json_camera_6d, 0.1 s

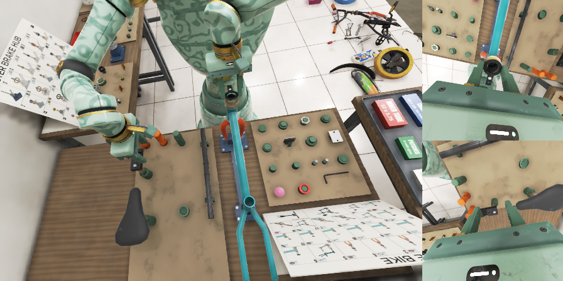R -209 30 588, 13 42 90, 10 89 -44, 54. L 59 -139 567, 15 62 77, -99 16 6, 39. Base. Camera 787, -13 -43 -90
{"right": {"position": [-0.209, 0.030, 0.588], "rotation": [0.987, -0.148, -0.068, 0.104, 0.893, -0.438], "gripper": 0.054}, "left": {"position": [0.059, -0.139, 0.567], "rotation": [0.081, 0.772, -0.631, -0.986, 0.156, 0.065], "gripper": 0.039}, "base": [0.000, 0.000, 0.000]}

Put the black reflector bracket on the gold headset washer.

{"right": {"position": [-0.209, 0.030, 0.588], "rotation": [0.987, -0.148, -0.068, 0.104, 0.893, -0.438], "gripper": 0.054}, "left": {"position": [0.060, -0.137, 0.573], "rotation": [0.081, 0.772, -0.630, -0.986, 0.156, 0.064], "gripper": 0.029}, "base": [0.000, 0.000, 0.000]}
